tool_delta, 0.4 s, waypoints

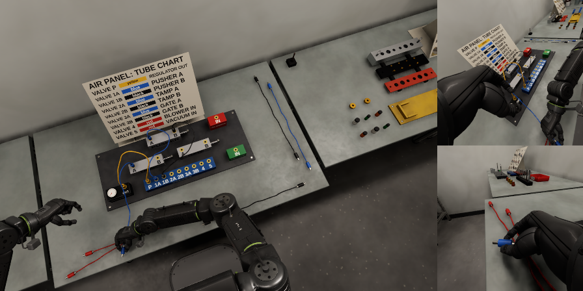R -387 1186 0, -18 74 -64, -97 -3 24, 3, tips 13 28 105, 16 50 106, 5 38 53, -9 35 47, -18 35 43. L -447 886 98, 41 91 -11, -26 0 -96, 14, tips 12 -21 105, 13 -58 105, 6 -37 63, -9 -34 56, -18 -33 50. Base. Camera 1220, -1 94 35, 100 1 0

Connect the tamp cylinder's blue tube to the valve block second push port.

R463476413515458477497t502517494i501482493m500500500r500500500l500499500 L501499500500500500499t500500500i499500500m500500500r500500499l500500500 B500500500
